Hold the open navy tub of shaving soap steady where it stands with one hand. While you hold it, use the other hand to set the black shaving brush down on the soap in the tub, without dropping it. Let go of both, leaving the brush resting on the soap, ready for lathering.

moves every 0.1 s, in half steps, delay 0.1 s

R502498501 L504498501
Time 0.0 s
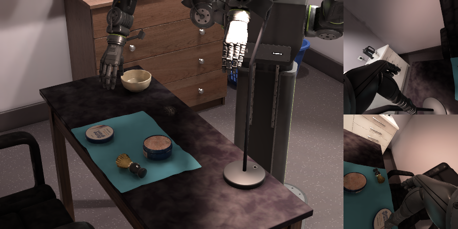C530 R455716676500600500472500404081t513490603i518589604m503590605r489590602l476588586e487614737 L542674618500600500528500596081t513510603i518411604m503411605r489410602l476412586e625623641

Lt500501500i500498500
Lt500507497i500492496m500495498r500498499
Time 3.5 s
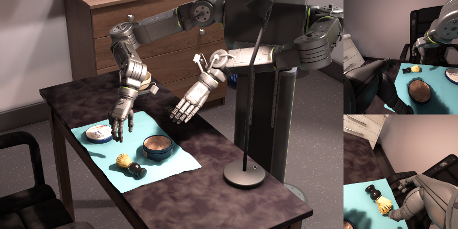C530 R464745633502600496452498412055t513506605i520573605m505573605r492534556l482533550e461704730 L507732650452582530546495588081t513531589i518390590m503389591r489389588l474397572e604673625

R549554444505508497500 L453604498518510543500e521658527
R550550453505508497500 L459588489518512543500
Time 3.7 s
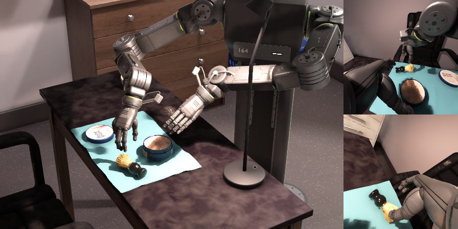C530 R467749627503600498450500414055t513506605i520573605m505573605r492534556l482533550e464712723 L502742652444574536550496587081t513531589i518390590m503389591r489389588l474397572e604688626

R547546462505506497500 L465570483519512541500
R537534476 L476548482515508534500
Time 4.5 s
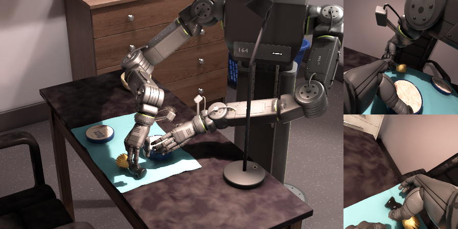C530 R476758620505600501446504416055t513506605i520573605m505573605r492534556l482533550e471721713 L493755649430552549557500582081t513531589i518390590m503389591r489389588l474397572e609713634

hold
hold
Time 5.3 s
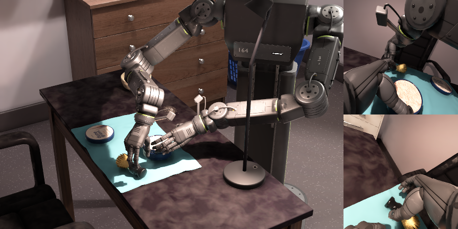C530 R476758620505600501446504416055t513506605i520573605m505573605r492534556l482533550e471720713 L494755649430552549557500582081t513531589i518390590m503389591r489389588l474397572e609713634

R499516502500502500500t500502500i500497500m500497500 L491516508
R497536501t500504500i500498500m500498500 L481532513
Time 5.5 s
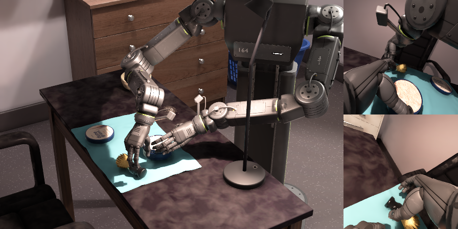C530 R476758620505600501446504416054t513506605i520573605m505573605r492534556l482533550e471720713 L494755649430552549557500582081t513531589i518390590m503389591r489389588l474397572e609713634

R497548501t501519498i499491500m500491499r500500498l500500498 L478548516e479548542
R499550502500502500500t500503500i500498500m500498500r500500499l500500499 L481550513e483554547
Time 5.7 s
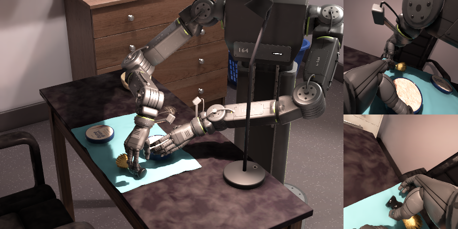C530 R476762620506600502446504416049t513509605i520571605m505571605r492534556l482533550e471721713 L492758651430552549557500582081t513531589i518390590m503389591r489389588l474397572e608715636

R501540503t501513498i500492499m500492499r500500499 L488546511
R503532503t499493500i501502500m500502500r500500501l500500501 L494536506
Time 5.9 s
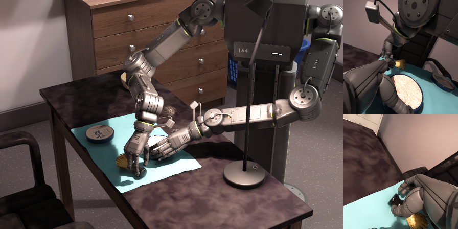C530 R476766620506600502445505416039t513516604i519567605m505567605r492534555l482533549e472723714 L490763652430552549557500582081t513531589i518390590m503389591r489389588l474397572e606720640

L498522506
Rm500504501
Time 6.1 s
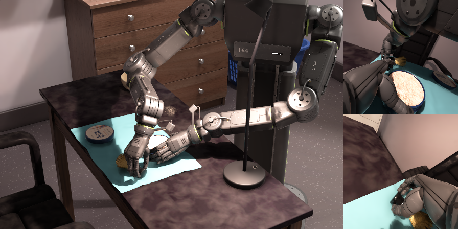C530 R476769620506600502445505417037t513516604i520566605m505566605r492534555l482533550e473724714 L489766652430552549557500582081t513531589i518390590m503389591r489389588l474397572e605723643

R502500501
hold
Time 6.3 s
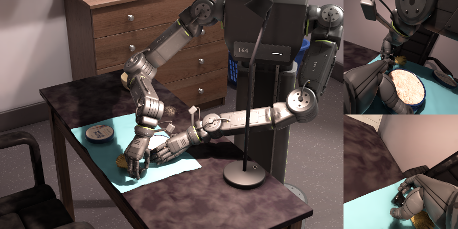C530 R476769620506600502445504417045t512511604i520568605m505569605r492534555l482533550e473724714 L489767652430552549557500582081t513531589i518390590m503389591r489389588l474397572e605724644

hold
Rt500507500i500494500m500494500 Lt500495505i500505505m500507505r500506505l502506506
Rt500512500i500489500m500489500 Lt500490509i500511509m500512509r500512509l502511510
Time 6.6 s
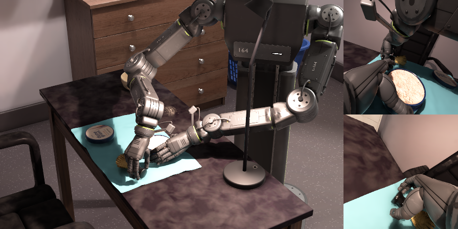C530 R476770620506600502445504417045t512510604i520568605m505569605r492534555l482533550e474724714 L489767652430552549557500582081t513531589i518390590m503389591r489389588l475397572e605724644

Rt500512500i500488500m500488500 Lt500489509i500512509m500513509r500513509l501511510
Rt500511500i500487500m500487500 Lt500496504i500514509m500513508r500513508l500505504
